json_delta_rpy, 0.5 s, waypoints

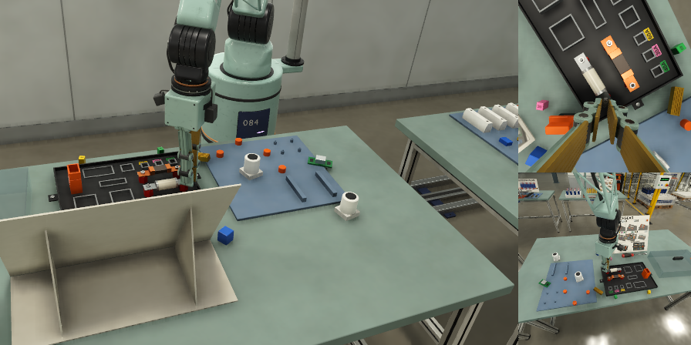R 624 -393 856, 0 0 -100, -79 62 0, 13. Base. Camera 1671 -719 1617, -74 37 -56, 38 92 10

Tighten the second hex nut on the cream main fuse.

{"arm": {"position": {"x": -11.2, "y": 3.3, "z": 0.1}, "rotation": {"roll": 0.4, "pitch": -0.1, "yaw": 47.2}}}
